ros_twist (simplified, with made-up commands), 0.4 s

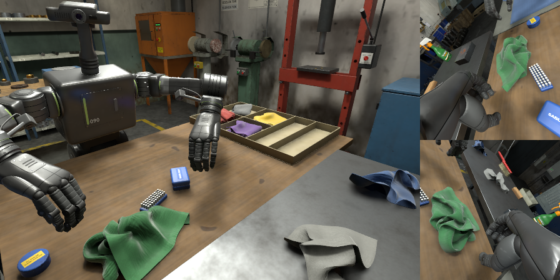R 599 -304 950, 11 1 -99, 78 62 9, 36, tips 15 21 124, 21 72 126, 4 72 126, -13 73 122, -28 75 109. L 614 38 929, 3 -5 -100, -49 87 -6, 36, tips 15 -21 124, 21 -72 125, 4 -72 125, -13 -72 122, -28 -75 109. Base. Camera 1055 -364 1272, -64 64 -42, 71 70 -2

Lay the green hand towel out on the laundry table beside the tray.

right_twist: {linear: {x: 0.051, y: 0.033, z: -0.027}, angular: {x: -0.09, y: -0.12, z: 0.56}}
right_gripper: {position: 0.035}
right_thumb: {thumb_x: 0.000, thumb_y: 0.004, thumb_z: 0.000}
right_index: {index_x: 0.000, index_y: -0.002, index_z: 0.000}
right_middle: {middle_x: 0.000, middle_y: 0.000, middle_z: 0.000}
right_ring: {ring_x: 0.000, ring_y: 0.000, ring_z: 0.000}
right_little: {little_x: 0.000, little_y: -0.003, little_z: 0.000}
left_twist: {linear: {x: 0.017, y: -0.053, z: -0.032}, angular: {x: 0.01, y: 0.01, z: -0.24}}
left_gripper: {position: 0.034}
left_thumb: {thumb_x: 0.000, thumb_y: 0.000, thumb_z: 0.000}
left_index: {index_x: 0.000, index_y: 0.000, index_z: 0.000}
left_middle: {middle_x: 0.000, middle_y: 0.003, middle_z: 0.000}
left_ring: {ring_x: 0.000, ring_y: 0.000, ring_z: 0.000}
left_little: {little_x: 0.000, little_y: 0.000, little_z: 0.000}
cmd_vel: {linear: {x: 0.000, y: 0.000}, angular: {z: 0.000}}
